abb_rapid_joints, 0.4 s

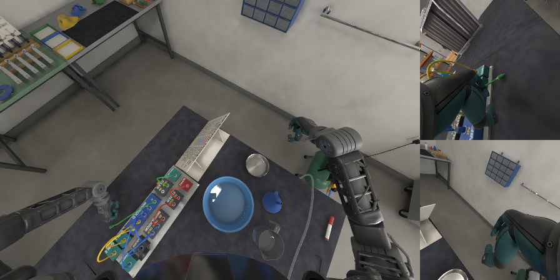R joints -7 45 6 127 34 -78 39, 469 -348 381, 4 16 -99, 97 -24 0, 12, tips 17 28 107, 17 66 107, 7 44 74, -10 41 66. L joints 20 76 -83 85 91 -65 173, 132 516 74, -3 -23 -97, 99 -13 0, 11, tips 17 -28 107, 17 -66 108, 7 -44 74, -10 -40 66. Torso joints 559. Base. Head 0 69. Camera 216 0 947, 36 0 -93, 0 -100 0
T_ROB_R: MoveAbsJ [-7.0,44.6,5.9,127.4,34.4,-78.0,39.3], vmax, fine, tool0;
T_ROB_R: g_MoveTo 12.1;
T_ROB_R: Set_thumb [17.3,27.9,106.6];
T_ROB_R: Set_index [17.4,66.3,107.4];
T_ROB_R: Set_middle [6.5,43.6,74.2];
T_ROB_R: Set_ring [-10.2,40.5,65.7];
T_ROB_L: MoveAbsJ [19.9,75.9,-82.9,84.9,90.6,-65.1,173.0], vmax, fine, tool0;
T_ROB_L: g_MoveTo 11.2;
T_ROB_L: Set_thumb [17.4,-28.4,106.5];
T_ROB_L: Set_index [17.4,-65.8,107.8];
T_ROB_L: Set_middle [6.6,-43.5,73.9];
T_ROB_L: Set_ring [-9.8,-40.3,66.1];
Set_torso [558.9];
Set_base [0.0,0.0,0.0];
Set_head [0.0,68.7];

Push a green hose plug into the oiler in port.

T_ROB_R: MoveAbsJ [-6.9,44.6,5.8,127.3,34.2,-77.9,39.3], vmax, fine, tool0;
T_ROB_R: g_MoveTo 11.6;
T_ROB_R: Set_thumb [17.3,28.0,106.6];
T_ROB_R: Set_index [17.2,66.2,107.3];
T_ROB_R: Set_middle [6.5,43.7,74.3];
T_ROB_R: Set_ring [-10.2,40.7,64.9];
T_ROB_L: MoveAbsJ [31.0,79.8,-108.1,83.0,105.7,-50.4,172.6], vmax, fine, tool0;
T_ROB_L: g_MoveTo 11.7;
T_ROB_L: Set_thumb [17.4,-28.5,106.8];
T_ROB_L: Set_index [17.3,-65.6,107.8];
T_ROB_L: Set_middle [6.6,-43.6,74.1];
T_ROB_L: Set_ring [-9.8,-40.6,66.9];
Set_torso [559.8];
